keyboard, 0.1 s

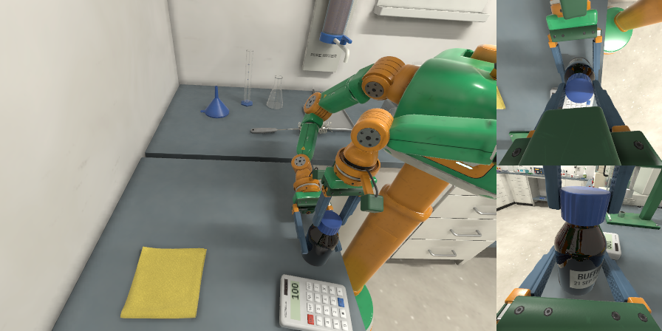R 200 503 293, 9 27 -96, -100 2 -9, 70. L 199 415 307, 0 100 0, 100 0 8, 46. Camera 1416, 4 66 75, 100 -6 0

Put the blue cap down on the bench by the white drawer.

R> x10 L> r1 q10 x10
